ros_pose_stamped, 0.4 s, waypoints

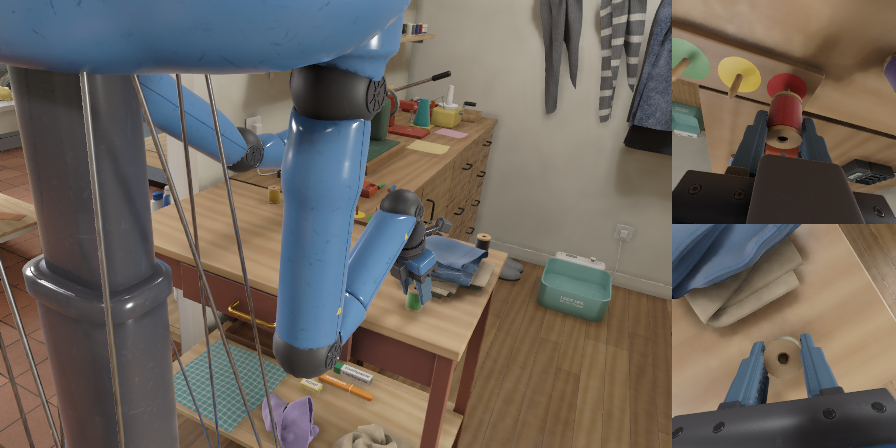R 418 -261 859, 35 -14 -93, -37 -93 0, 35. L 761 100 895, 37 5 -93, -14 99 0, 35. Base. Camera -482 -503 1419, 82 40 -42, 47 -88 7
right_pose: {position: {x: 0.4185, y: -0.2614, z: 0.8587}, orientation: {x: 0.964, y: -0.186, z: 0.189, w: 0.035}}
right_gripper: {position: 0.0349}
left_pose: {position: {x: 0.7607, y: 0.1004, z: 0.8951}, orientation: {x: -0.070, y: 0.979, z: 0.013, w: 0.189}}
left_gripper: {position: 0.0351}
base: {forward: 0.0000, left: 0.0000, turn_left: 0.000}

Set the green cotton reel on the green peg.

right_pose: {position: {x: 0.4194, y: -0.2613, z: 0.8586}, orientation: {x: 0.963, y: -0.184, z: 0.193, w: 0.038}}
right_gripper: {position: 0.0299}
left_pose: {position: {x: 0.7605, y: 0.0996, z: 0.8816}, orientation: {x: -0.070, y: 0.979, z: 0.013, w: 0.190}}
left_gripper: {position: 0.0293}
base: {forward: 0.0001, left: -0.0003, turn_left: 0.000}
